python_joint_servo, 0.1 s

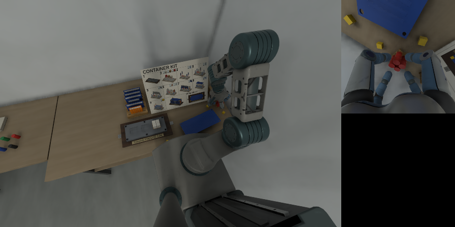R joints 82 -77 32 129 24 16 -1, 370 -321 53, -2 -40 -92, 98 -18 6, 56, tips 0 -37 157, 37 0 157, 0 38 157, -37 0 157. Torso joints 583. Base. Head -17 62. Camera 2 144 786, 45 -14 -88, -29 -96 0
arm.servo_j([1.423, -1.347, 0.565, 2.254, 0.425, 0.281, -0.013])
arm.gripper.move(0.056)
arm.move_thumb(0.000, -0.037, 0.157)
arm.move_index(0.037, 0.000, 0.157)
arm.move_middle(0.000, 0.038, 0.157)
arm.move_ring(-0.037, 0.000, 0.157)
torso.move(0.583)
base.move(0.000, 0.000, 0.000)
head.move(-0.295, 1.081)

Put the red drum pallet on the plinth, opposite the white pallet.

arm.servo_j([1.426, -1.340, 0.587, 2.248, 0.422, 0.263, -0.015])
